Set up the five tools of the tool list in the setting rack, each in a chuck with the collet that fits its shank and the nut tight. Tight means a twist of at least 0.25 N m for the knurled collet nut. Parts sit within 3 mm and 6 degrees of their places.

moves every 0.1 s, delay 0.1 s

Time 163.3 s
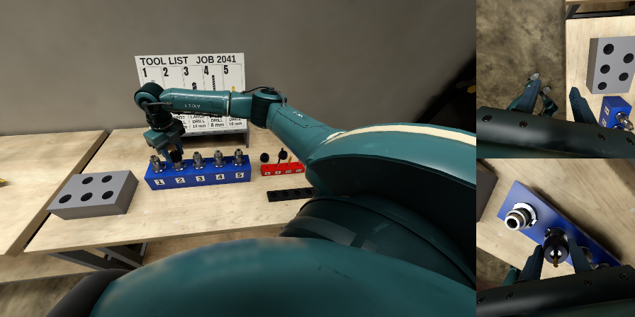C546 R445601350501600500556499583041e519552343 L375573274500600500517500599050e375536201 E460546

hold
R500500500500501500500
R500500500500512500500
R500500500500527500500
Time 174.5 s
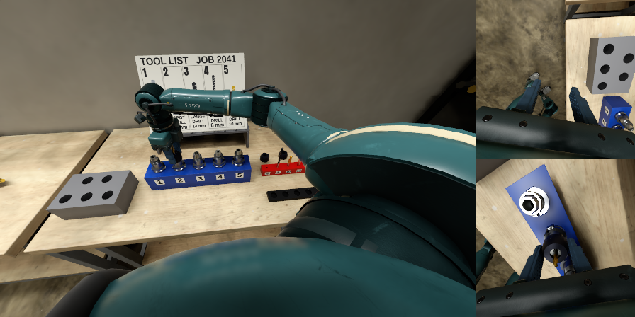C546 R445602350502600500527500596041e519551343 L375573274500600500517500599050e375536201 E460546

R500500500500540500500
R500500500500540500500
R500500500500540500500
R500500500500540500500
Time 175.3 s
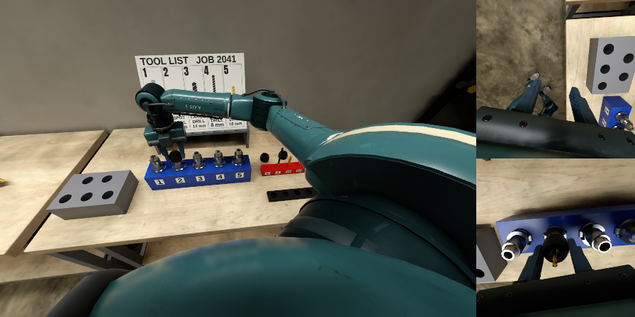C546 R446602348501600499600500510041e520554343 L375573274500600500517500599050e375536201 E460546

R500500500500540500500
R500500500500540500500
R500500501500540500500
R500500501500540500500
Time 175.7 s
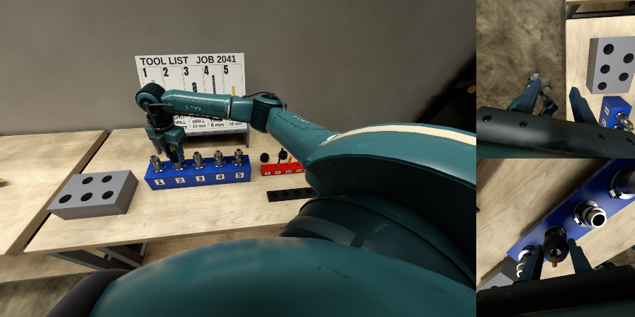C546 R446602348500600498588500452041e519555342 L375573274500600500517500599050e375536201 E460546

R500500501500540500500
R500500500500540500500
R500500500500534500500
R500500500500519500500
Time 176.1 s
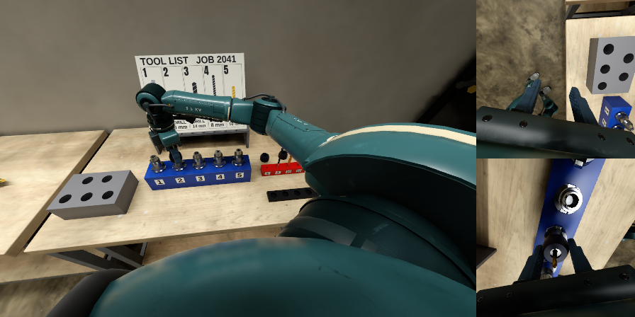C546 R446602347499600499549500413041e519557342 L375574274500600500517500599050e375536201 E460546

hold
hold
R500500500500500500522
hold
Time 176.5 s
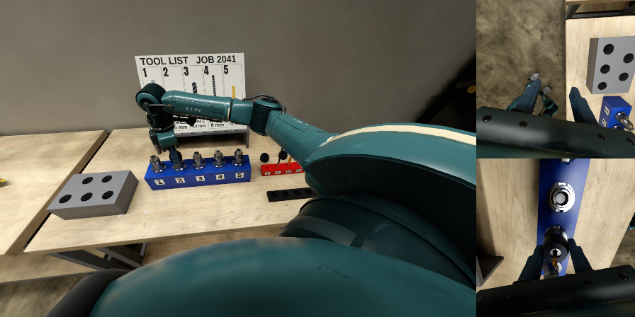C546 R446602347499600499544500410046e519557342 L375573274500600500517500599050e375536201 E460546

hold
hold
hold
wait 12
R500500500500495500500
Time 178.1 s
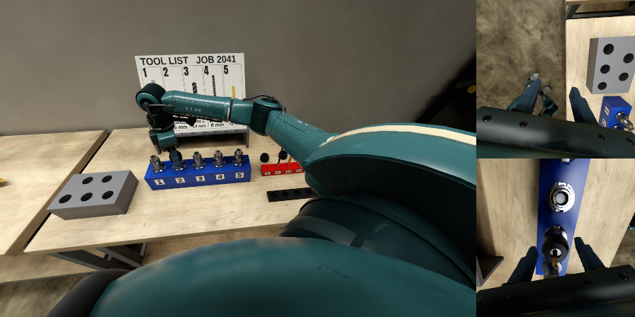C546 R445602347499600499544500410063e519557342 L375573274500600500517500599050e375536201 E460546

R500500500500483500500
R500500500500473500500
R500500500500470500500
R500500501500469500500
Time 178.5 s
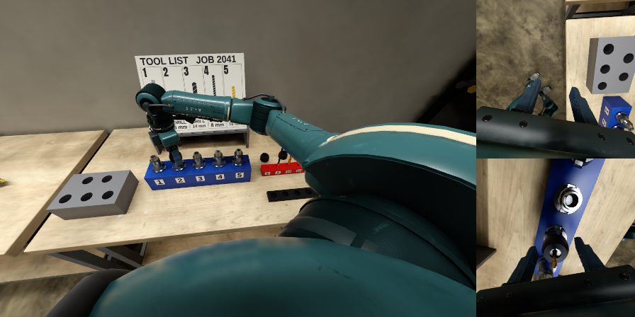C546 R446602347499600499567499426063e519556342 L375573274500600500517500599050e375536201 E460546

R501500501500469500500
R501500500500469500500
R500500499500469500500
R500500500500469500500
